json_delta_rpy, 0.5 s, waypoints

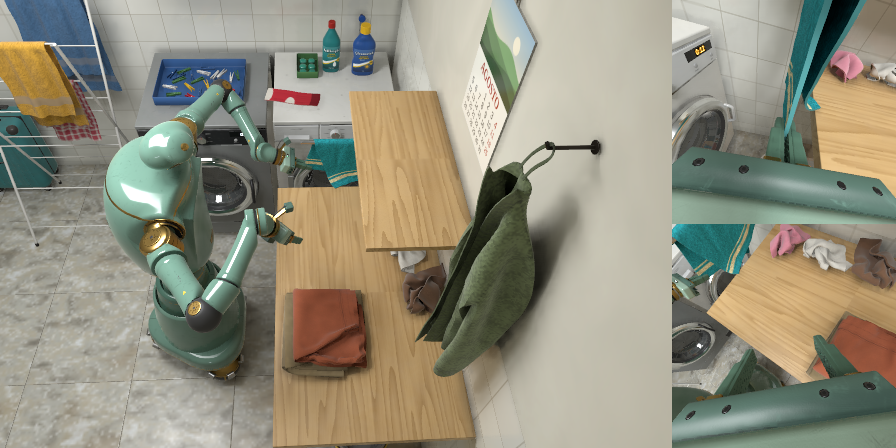R 450 -170 1141, 41 41 -81, 70 -71 0, 80. L 526 347 901, 90 0 -43, 0 -100 0, 3. Base. Camera 500 -1130 2450, 6 60 -80, 100 -6 3

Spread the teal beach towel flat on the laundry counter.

{"right": {"position": {"x": 0.1, "y": 0.0, "z": 0.0}}, "left": {"position": {"x": -46.3, "y": 4.4, "z": 34.0}, "rotation": {"roll": 0.4, "pitch": 6.4, "yaw": 0.1}, "grip": 0.00}}
